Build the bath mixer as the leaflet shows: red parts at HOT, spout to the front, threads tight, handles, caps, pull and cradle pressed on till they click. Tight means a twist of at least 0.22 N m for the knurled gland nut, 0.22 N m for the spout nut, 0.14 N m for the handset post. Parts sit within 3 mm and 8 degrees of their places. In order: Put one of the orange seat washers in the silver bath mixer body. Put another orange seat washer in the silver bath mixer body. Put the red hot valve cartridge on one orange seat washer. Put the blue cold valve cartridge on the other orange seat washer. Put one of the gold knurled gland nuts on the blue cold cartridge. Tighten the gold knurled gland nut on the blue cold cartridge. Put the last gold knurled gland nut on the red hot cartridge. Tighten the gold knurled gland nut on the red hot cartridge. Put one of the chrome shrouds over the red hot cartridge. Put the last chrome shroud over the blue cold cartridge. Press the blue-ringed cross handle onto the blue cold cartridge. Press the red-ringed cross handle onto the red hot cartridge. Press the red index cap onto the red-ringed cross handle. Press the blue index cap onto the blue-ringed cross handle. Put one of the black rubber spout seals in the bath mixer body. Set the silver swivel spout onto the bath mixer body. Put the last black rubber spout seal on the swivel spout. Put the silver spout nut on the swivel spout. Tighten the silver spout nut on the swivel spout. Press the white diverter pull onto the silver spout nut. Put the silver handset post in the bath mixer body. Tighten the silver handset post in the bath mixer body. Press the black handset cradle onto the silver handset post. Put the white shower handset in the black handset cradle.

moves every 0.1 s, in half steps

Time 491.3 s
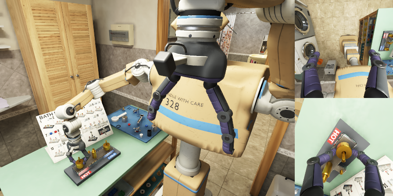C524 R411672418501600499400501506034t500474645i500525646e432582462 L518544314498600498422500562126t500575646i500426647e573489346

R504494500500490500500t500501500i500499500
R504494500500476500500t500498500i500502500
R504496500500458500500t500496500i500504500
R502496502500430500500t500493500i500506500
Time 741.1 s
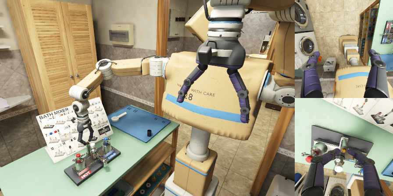C524 R415658443499600500532500595019t500482646i500518647e444559479 L538545337498600498422500562126t500575646i500426647e595488368

R504500500498390500500i500499500
R504500500498392500500t500503499i500494498e499486490
R502498500500398500500t500502500i500498500
R502496502500436502500t500503499i500495498
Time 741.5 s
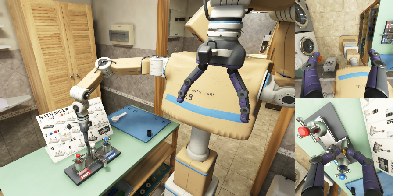C524 R415658443500600499459501591014t500484645i500515646e443556477 L538545337498600498422500562126t500575646i500426647e595488368

R502496502500476502500t500499501i500501501
Rt500503499i500495498
Rt500507497i500490496
Rt500504501i500497501
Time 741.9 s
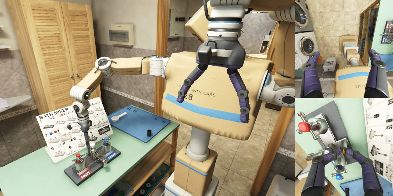C524 R414658444499600499455500589008t500488644i500512645e443556478 L538545337498600498422500562126t500575646i500426647e595488368

R504496500498506498500t500499501i500503501
R504496500498514498500t500499500i500497499
R504496502500530498500t500504497i500490495
R504496502500548500500t500511496i500483493
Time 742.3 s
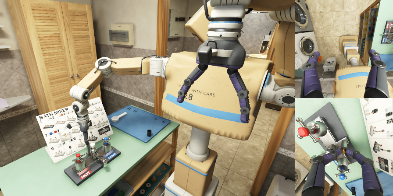C524 R415658444500600499470501595008t500488644i500512646e443556478 L538545337498600498422500562126t500575646i500426647e595488368

R504496500500574500500
R506496499500596500500t500508497
R504498500500608500500t500508497
R504498500500610500500
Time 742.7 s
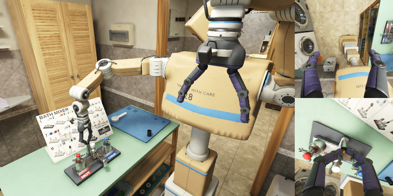C524 R415658444499600499539501592007t500489645i500512646e444558479 L538545337498600498422500562126t500575646i500426647e595488368

R504498500500610500500
R504498500500608500500
R504498500500608500500
R504498500500608500500
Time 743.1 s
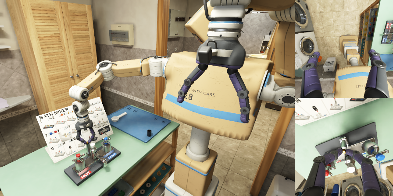C524 R415658443499600500593501536007t500489645i500512646e444561480 L538545337498600498422500562126t500575646i500426647e595488368

R504498500500612502500
R504498500500610502500e500504496
R504496500498608502500
R504498500498610500500
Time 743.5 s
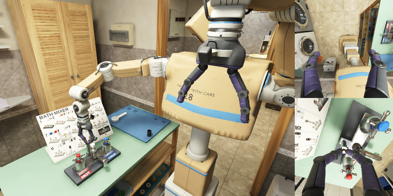C524 R414658443499600501590501457007t500489645i500512646e444562481 L538545337498600498422500562126t500575646i500426647e595488369

R502498500500610500500
R502496500500610500500
R502496500500610500500
R502498500500610500500
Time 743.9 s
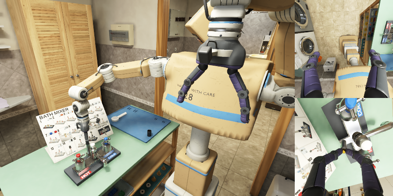C524 R414658443500600501532501405007t500489645i500512646e445565481 L538545337498600498422500562126t500575646i500426647e595488369

R504498500500608500500
R504496500502610502500
R502496500502610500500
R504496500500610500500
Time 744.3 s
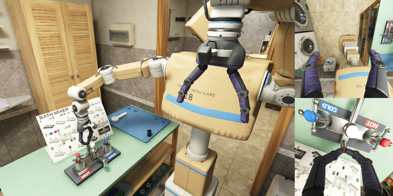C524 R414658443501600501453502412007t500489645i500512646e445567480 L538545337498600498422500562126t500575646i500426647e595488369

R504496502500608502500e500502496
R504496502500608500500
R504496502500608500500
R504498502500610500500
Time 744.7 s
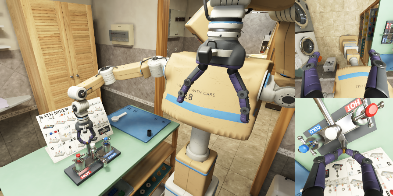C524 R414658444501600500404501472007t500489645i500512646e445568481 L538545337498600498422500562126t500575646i500426647e595488368

R504498502500608500500
R504498502500602500500
R504498502500566500500
R504496502500524500500
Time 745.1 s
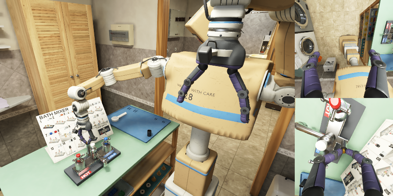C524 R414659444501600499405501531007t500489645i500512646e446570481 L538545337498600498422500562126t500575646i500426647e595488368

hold
hold
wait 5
R506496501500496500500t500505498i500492497
R506494501500490500500t500501500i500499500
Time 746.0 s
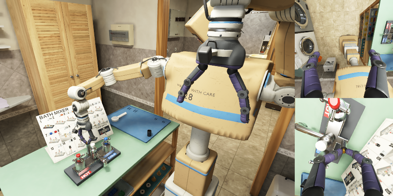C524 R414658444501600499405501530007t500489645i500512646e446570481 L538545337498600498422500562126t500575646i500426647e595488369

R504492502500474500500t500498500i500502500
R504492502500456500500t500495500i500504500
R504492500500430500500t500493500i500506500
R504494500500408500500
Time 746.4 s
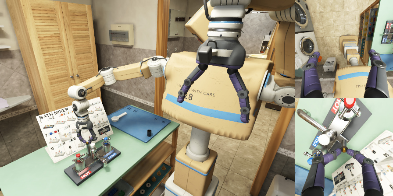C524 R414658444501600500400501497015t500484645i500516646e446569482 L538545337498600498422500562126t500575646i500426647e595488369

R504496500500398500500
R502496500500394500500i500502500
R502496500500394500500e495488489
R504496502500394500500
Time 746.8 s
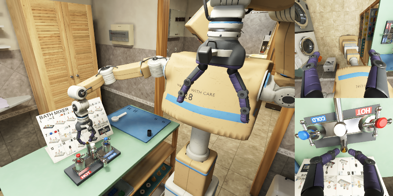C524 R414658444501600501431502428022t500481646i500519647e445567481 L538545337498600498422500562126t500575646i500426647e595488368

R504496502500396500500
R504496502500394500500
R504496500500394500500t500499501
R504498502500400500500t500495501i500505500
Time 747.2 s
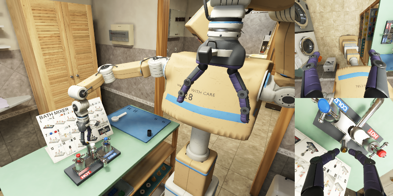C524 R414658444501600501502501400022t500481646i500519647e445565481 L538545337498600498422500562126t500575646i500426647e595488369

R504502502500438500500t500495500
R504506502500476500500
R504512500
R504514500t500501500i500499500
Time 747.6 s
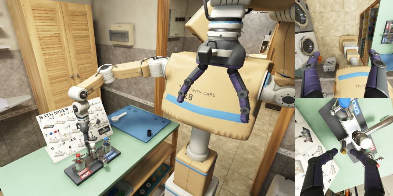C524 R414660443500600501530501405032t500476646i500524647e445566480 L538545337498600498422500562126t500575646i500426647e595488369

R504512500t500504499i500493498
R502506502t500502500i500498500
R502502502t500503499i500495498
Rt500500501i500501501
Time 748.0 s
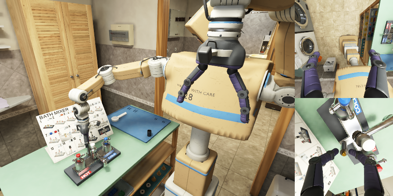C524 R414662443500600501530501405025t500479645i500520646e445567480 L538545337498600498422500562126t500575646i500426647e595488369

hold
Rt500499501i500502501
R504496500500502502500t500506500i500495500
R504496500500506502500t500503499i500496499
R504494502500514500500t500512496i500483494
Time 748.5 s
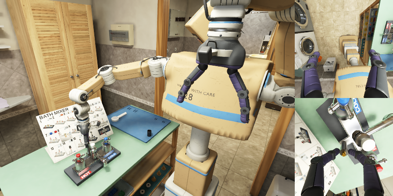C524 R414662443500600502528502404020t500482646i500518646e445567480 L538545337498600498422500562126t500575646i500426647e595488369

R504494502500528500500t500501500i500499500
R504496502500544500500t500510497i500486495
R504496502500550500500t500520491i500471486
R502498502500550500500t500527485i500462477
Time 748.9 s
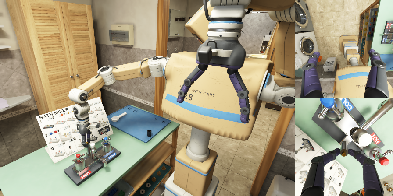C524 R414662444501600502500502400016t500484645i500516646e445568480 L538545337498600498422500562126t500575646i500426647e595488369

R502496502500550500500t500526486i500462477
R502496502500552500500t500526486i500462477e502500496
R502496502500552502500
R502496500500552502500
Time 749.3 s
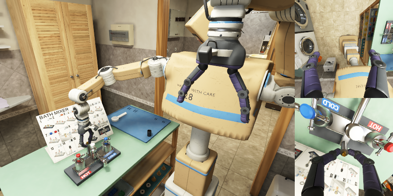C524 R414662444501600501463501407015t500485645i500516646e445568480 L538545337498600498422500562126t500575646i500426647e595488369

R502496500500550500500
R502496502500552500500
R502496500500552500500
R502496500500552500500
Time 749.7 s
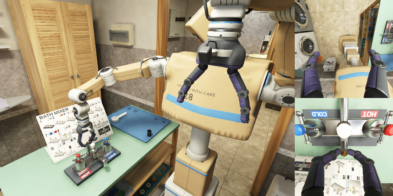C524 R414662444501600501431502428015t500485645i500516646e446570480 L538545337498600498422500562126t500575646i500426647e595488369

R504496500500550500500
R504496500500552502500
R502496502500552502500
R502496502500548500500
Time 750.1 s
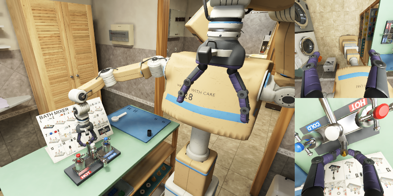C524 R414662444501600500409501458015t500485645i500516646e446571480 L538545337498600498422500562126t500575646i500426647e595488369

R502496502500536500500
R502496502500526500500
R504496502500490500500
hold
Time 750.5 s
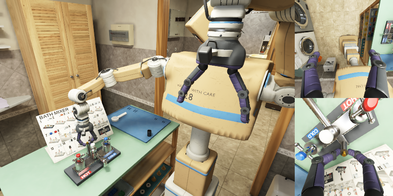C524 R414662444502600500404502471015t500485645i500516646e446571480 L538545337498600498422500562126t500575646i500426647e595488368

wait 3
Rt500514494i500479491
Rt500499500i500499500
Rt500498500i500502500
Rt500496500i500504500
Rt500494500i500505500
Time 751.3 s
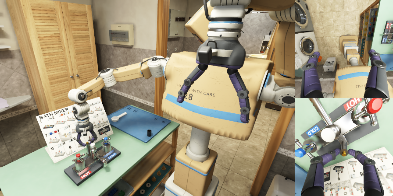C524 R414662444502600500405502467021t500482645i500519646e446571480 L538545337498600498422500562126t500575646i500426647e595488369

R504496500t500494500i500506500
Ri500504500
hold
Rt500499501
hold
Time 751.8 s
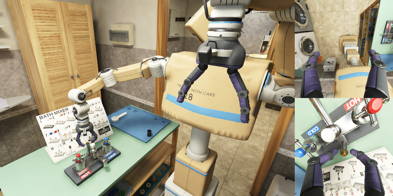C524 R414662444502600500405502467032t500476646i500524646e446571480 L538545337498600498422500562126t500575646i500426647e595488368

R504486502
R504470504
R515452510500496502500t500493500i500507501
R535440522500488500500e499460542
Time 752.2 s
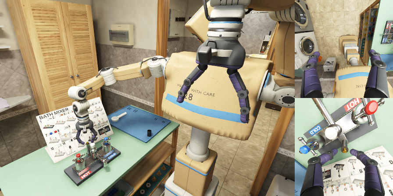C524 R415657445501600500406501466035t500474646i500525646e446569483 L538545337498600498422500562126t500575646i500426647e595488368

R561446537500480500500i500506500e505452564
R582464551500474498500e515462573
R593480557500470498500
R598486561500466498500i500501500
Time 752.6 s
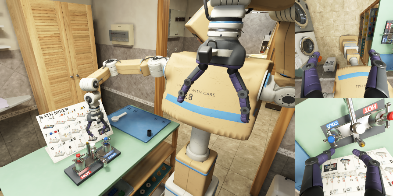C524 R430649454500600500413500450046t500468646i500531646e449560499 L538545337498600498422500562126t500575646i500426647e595488368

R594494561500468498500
R594502563500468498500
R594510561500468498500
R598516561500466498500
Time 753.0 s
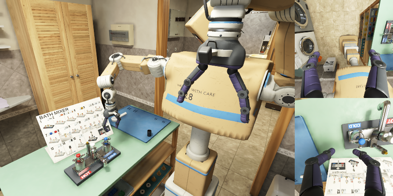C524 R449650467500600500428500431046t500468646i500531646e456554513 L538545337498600498422500562126t500575646i500426647e595488368

R598520559500466498500
R597520557500470498500
R595522555500470498500
R595526557500470498500e523486525
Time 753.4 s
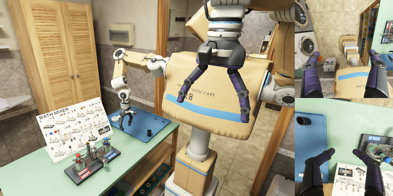C524 R470655480500600501447501415047t500468646i500531646e462549520 L538545337498600498422500562126t500575646i500426647e594488368

R591528556498470498500
R591530554498470498500
R589530554498470500500
R582528551498472500500
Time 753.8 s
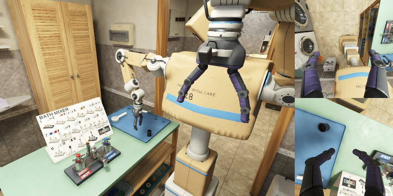C524 R489662491501600501466501406047t500468646i500531646e464549522 L538545337498600498422500562126t500575646i500426647e594488368

R579528551498472500500
R574528550498470500500e475590463
R566528545500472502500e493604471
R546532529e509584487
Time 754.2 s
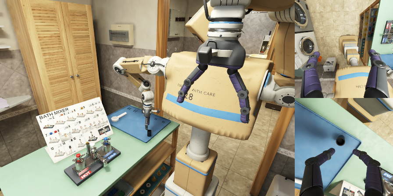C524 R504669502501600501487501401047t500468646i500531646e461565516 L538545337498600498421500562126t500575646i500426647e594488368

R523534511498496502500e512550497
R510528501
R504516500
hold
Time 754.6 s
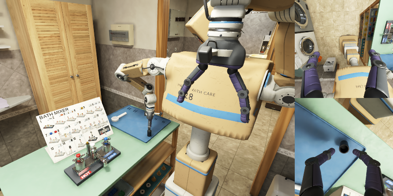C524 R507675504500600500488501401047t500468646i500531646e462573516 L538545337498600498422500562126t500575646i500426647e594488368

hold
hold
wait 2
R502498500
hold
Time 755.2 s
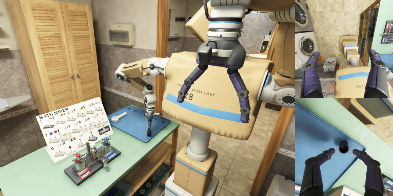C524 R506675503500600500488501401047t500468646i500531646e462573515 L538545337498600498422500562126t500575646i500426647e594488368

hold
R502514500
R500530500t500504500i500496500e504512500
R502536500t500508498i500489498e508516501
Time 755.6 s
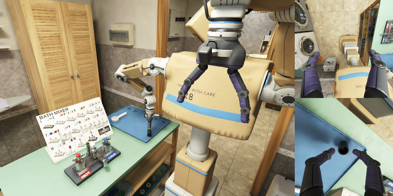C524 R506679503500600500488500401045t500469646i500531646e463575515 L538545337498600498422500562126t500575646i500426647e594488368

R504530502t500503500i500496500e508516501
R504518502t500510498i500487497
Rt500499501i500502501
hold
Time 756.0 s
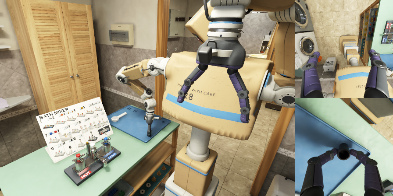C524 R506683503500600500488500401029t500477645i500522645e464578515 L538545337498600498422500562126t500575646i500426647e594488368

Rt500503500i500496500
R502498500t500516495i500478493
Rt500526489i500464483
Rt500505498i500493498
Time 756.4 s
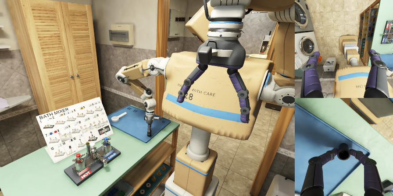C524 R506683503500600500488500401025t500479645i500520646e464577515 L538545337498600498422500562126t500575646i500426647e594488368

Rt500515494i500478491
Rt500525489i500465482
Rt500527487i500462479
Rt500527487
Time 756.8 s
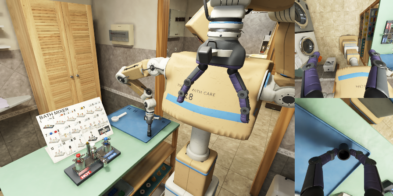C524 R506683503500600500488500401024t500479645i500520645e464577515 L538545337498600498422500562126t500575646i500426647e594488368

Rt500527488i500462479
hold
hold
R502482500
R498464498
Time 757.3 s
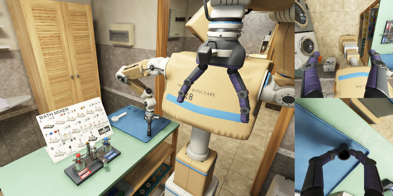C524 R506681503500600501488501401024t500480645i500520645e464577515 L538545337498600498422500562126t500575646i500426647e594488368

R481448490500502500500
R457438479500506500500
R437440465500508500500
R427448458498510500500
